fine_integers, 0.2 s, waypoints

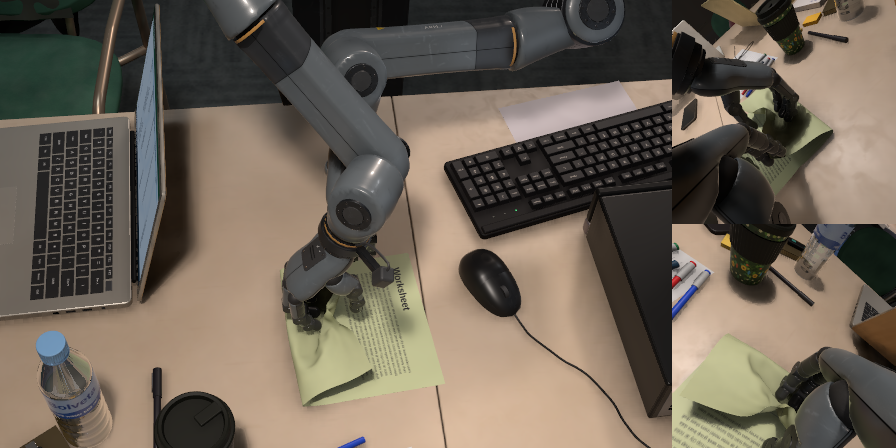R 628 -45 44, -3 31 -95, 11 -94 -31, 40, tips 17 19 124, 26 76 125, 6 75 125, -15 75 121. L 486 -29 65, -18 2 -98, -98 1 18, 96, tips 17 13 122, 29 -106 123, 6 -107 125, -18 -107 121. Camera 1333 -57 1202, -59 1 -81, 2 100 0
62830,-4454,4365,-28203,-1648,167,4015,1657,1871,12370,2615,7578,12519,560,7493,12491,-1515,7549,12059,48566,-2854,6492,21211,-21468,-2113,9600,1722,1323,12176,2910,-10634,12332,560,-10710,12490,-1798,-10691,12121

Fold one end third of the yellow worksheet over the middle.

62840,-4474,4340,-28198,-1651,171,4061,1666,1844,12371,2573,7584,12514,560,7501,12486,-1498,7562,12057,48748,-2600,4275,21214,-21472,-2040,9600,1680,1354,12134,2901,-10651,12363,560,-10665,12524,-1768,-10660,12126
